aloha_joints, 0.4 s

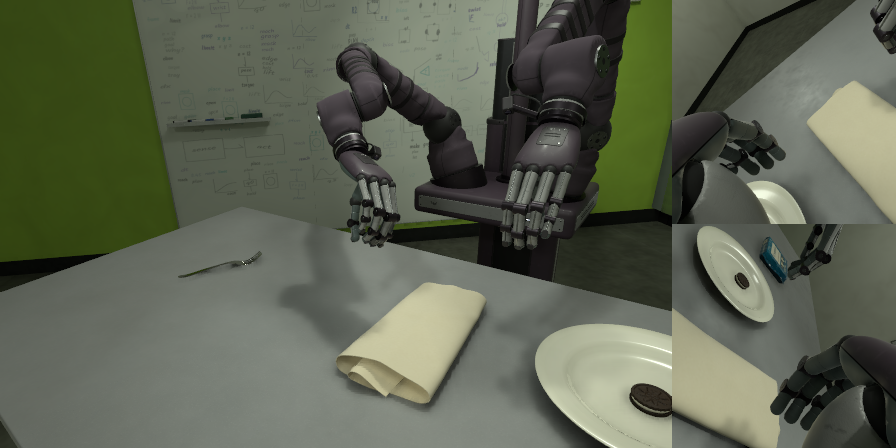R joints 12 47 44 86 -31 27 -52, 733 3 151, 37 8 -93, 21 96 16, 44, tips 15 13 139, 21 71 141, 4 72 140, -12 73 136, -27 75 121. L joints -43 23 -43 107 -16 20 14, 634 236 190, 0 0 -100, -100 0 0, 114, tips 15 24 137, 21 -109 141, 4 -109 141, -13 -110 136, -28 -111 118. Torso joints 420. Camera 1270 405 432, -70 -62 -36, -64 76 -5
[-0.748, 0.400, -0.743, 1.875, -0.277, 0.343, 0.246, 1.00, 0.015, 0.024, 0.137, 0.021, -0.109, 0.141, 0.004, -0.109, 0.141, -0.013, -0.110, 0.136, -0.028, -0.111, 0.118, 0.218, 0.823, 0.760, 1.501, -0.538, 0.464, -0.911, 0.38, 0.015, 0.013, 0.139, 0.021, 0.071, 0.141, 0.004, 0.072, 0.140, -0.012, 0.073, 0.136, -0.027, 0.075, 0.121, 0.420]

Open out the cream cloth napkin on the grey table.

[-0.748, 0.399, -0.743, 1.875, -0.277, 0.344, 0.246, 1.00, 0.015, 0.024, 0.137, 0.021, -0.109, 0.141, 0.004, -0.109, 0.141, -0.013, -0.110, 0.136, -0.028, -0.111, 0.118, 0.248, 1.125, 0.903, 1.324, -0.604, 0.535, -1.221, 0.39, 0.015, 0.013, 0.139, 0.021, 0.071, 0.140, 0.004, 0.072, 0.141, -0.012, 0.073, 0.136, -0.027, 0.075, 0.121, 0.420]
